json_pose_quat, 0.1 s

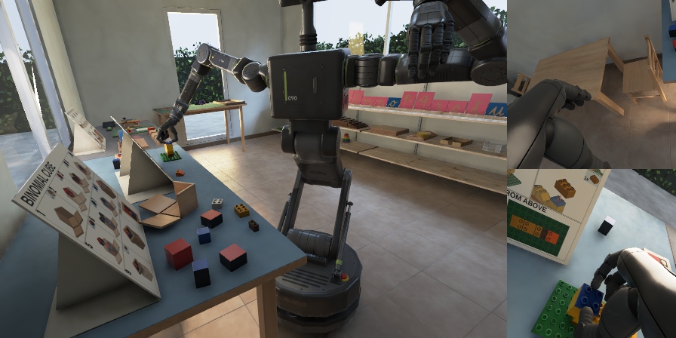R 95 -733 821, 14 14 -98, 79 -61 3, 16, tips 19 24 107, 19 65 109, 6 45 63, -10 43 56, -22 42 51. L 375 342 1128, 0 0 -100, -100 0 0, 96, tips 15 12 123, 21 -106 124, 4 -106 125, -13 -107 122, -28 -104 102. Base. Camera 1079 309 1146, -82 -45 -34, -46 89 -6
{"right": {"position": [0.095, -0.733, 0.821], "rotation": [0.032, -0.893, -0.438, -0.095], "gripper": 0.016, "thumb": [0.019, 0.024, 0.107], "index": [0.019, 0.065, 0.109], "middle": [0.006, 0.045, 0.063], "ring": [-0.010, 0.043, 0.056], "little": [-0.022, 0.042, 0.051]}, "left": {"position": [0.375, 0.342, 1.128], "rotation": [0.002, -0.707, 0.707, -0.001], "gripper": 0.096, "thumb": [0.015, 0.012, 0.123], "index": [0.021, -0.106, 0.124], "middle": [0.004, -0.106, 0.125], "ring": [-0.013, -0.107, 0.122], "little": [-0.028, -0.104, 0.102]}, "base": [0.000, 0.000, 0.000]}

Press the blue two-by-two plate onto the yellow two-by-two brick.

{"right": {"position": [0.094, -0.733, 0.812], "rotation": [0.034, -0.893, -0.439, -0.093], "gripper": 0.002, "thumb": [0.018, 0.031, 0.104], "index": [0.020, 0.053, 0.103], "ring": [-0.010, 0.042, 0.056], "little": [-0.021, 0.042, 0.051]}}
